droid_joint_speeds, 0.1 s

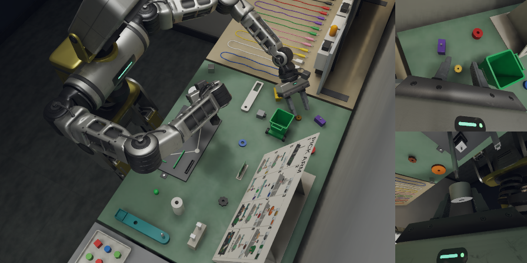R joints 98 6 -101 87 -35 70 -84, 289 114 201, -62 35 -70, -49 -87 0, 47. L joints 84 54 -111 73 -57 24 -38, 615 305 58, 58 -40 -71, -56 -83 0, 46. Torso joints 400. Base. Camera 739 -546 1231, -31 43 -85, 88 48 -7

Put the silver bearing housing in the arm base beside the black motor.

[-0.03, 0.00, -0.05, -0.12, -0.07, 0.08, -0.09, 0.66, 0.00, 0.00, 0.00, -0.01, 0.00, 0.00, 0.00, 0.59, 0.000, 0.000, 0.000, 0.00]
